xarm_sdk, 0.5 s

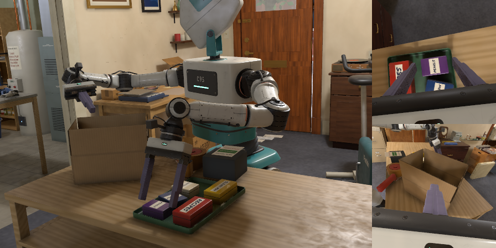R 559 -164 211, 5 91 -42, 100 -5 0, 0. L 626 418 48, 43 16 -89, 34 -94 0, 97. Base. Camera 1144 1340 517, -55 -80 -24, -82 57 -6
right.set_servo_cartesian([559.1, -163.5, 210.5, -179.4, -65.2, 86.4])
right.set_gripper_position(0)
left.set_servo_cartesian([626.2, 418.0, 47.7, -179.8, -27.2, 19.9])
left.set_gripper_position(642)
base.move(0.0, 0.0, 0.0)

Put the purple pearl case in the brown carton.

right.set_servo_cartesian([559.1, -163.7, 210.5, -179.5, -65.2, 86.4])
left.set_servo_cartesian([626.4, 417.9, 33.3, -180.0, -26.8, 19.9])
left.set_gripper_position(456)
base.move(0.1, -0.1, 0.0)
